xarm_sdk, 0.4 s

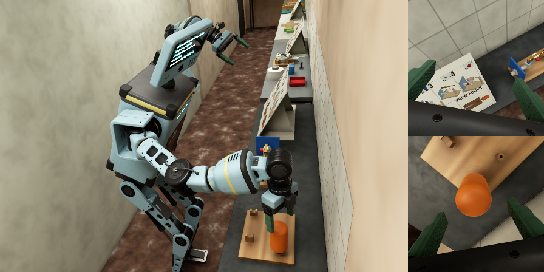R 617 -482 159, 1 -2 -100, 56 83 -1, 86. L 386 255 459, 80 -21 -56, -49 -76 -43, 110. Base. Camera 663 -1197 887, -29 82 -50, 96 26 -13
right.set_servo_cartesian([617.2, -481.7, 158.9, -179.6, 1.0, 145.8])
right.set_gripper_position(662)
left.set_servo_cartesian([386.4, 255.0, 459.4, -142.7, -45.4, -61.4])
left.set_gripper_position(850)
base.move(0.0, 0.0, 0.0)

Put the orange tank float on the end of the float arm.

right.set_servo_cartesian([613.1, -482.5, 108.0, -179.8, 0.1, 145.4])
left.set_servo_cartesian([386.4, 254.9, 459.3, -142.7, -45.3, -61.4])
base.move(0.0, -0.1, 0.0)
